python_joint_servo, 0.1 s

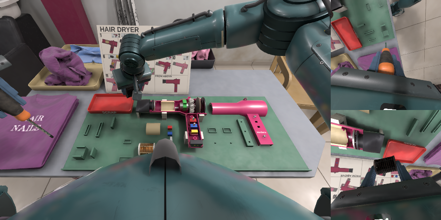R joints 103 -2 -111 82 85 -55 62, 497 126 143, 35 23 -91, -47 88 5, 54. L joints 106 83 -77 130 110 -110 110, 295 332 284, 1 0 -100, -86 50 -1, 29. Torso joints 407. Base. Head 0 52. Camera 105 0 508, 62 0 -78, 0 -100 0
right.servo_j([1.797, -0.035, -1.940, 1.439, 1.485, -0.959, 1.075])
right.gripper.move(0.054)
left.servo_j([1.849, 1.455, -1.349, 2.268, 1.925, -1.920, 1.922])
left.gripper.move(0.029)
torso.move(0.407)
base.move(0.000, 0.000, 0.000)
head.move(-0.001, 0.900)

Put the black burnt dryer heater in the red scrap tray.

right.servo_j([1.761, -0.086, -1.968, 1.400, 1.369, -0.851, 1.048])
right.gripper.move(0.044)
left.servo_j([1.850, 1.455, -1.348, 2.267, 1.927, -1.921, 1.922])
left.gripper.move(0.000)
